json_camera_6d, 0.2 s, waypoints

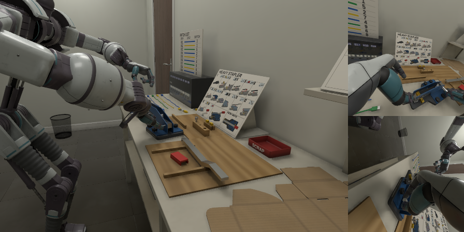R -70 43 960, 62 55 55, -49 -27 83, 2, tips 20 43 152, 25 74 155, 9 56 78. L -164 -175 1217, 21 88 -43, -95 9 -29, 34, tips 21 -20 153, 21 -95 154, 9 -55 93. Camera 385, 0 -96 -30
{"right": {"position": [-0.070, 0.043, 0.960], "rotation": [-0.605, 0.789, -0.108, -0.494, -0.265, 0.828], "gripper": 0.002, "thumb": [0.020, 0.043, 0.152], "index": [0.025, 0.074, 0.155], "middle": [0.009, 0.056, 0.078]}, "left": {"position": [-0.164, -0.175, 1.217], "rotation": [0.216, -0.471, -0.855, -0.953, 0.089, -0.290], "gripper": 0.034, "thumb": [0.021, -0.020, 0.153], "index": [0.021, -0.095, 0.154], "middle": [0.009, -0.055, 0.093]}}

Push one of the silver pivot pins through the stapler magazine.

{"right": {"position": [-0.070, 0.043, 0.960], "rotation": [-0.604, 0.789, -0.108, -0.494, -0.265, 0.828], "gripper": 0.000, "thumb": [0.023, 0.051, 0.150], "index": [0.026, 0.064, 0.151], "middle": [0.009, 0.056, 0.078]}, "left": {"position": [-0.164, -0.175, 1.217], "rotation": [0.216, -0.471, -0.855, -0.953, 0.090, -0.290], "gripper": 0.035, "thumb": [0.021, -0.020, 0.153], "index": [0.021, -0.096, 0.154], "middle": [0.009, -0.055, 0.093]}}
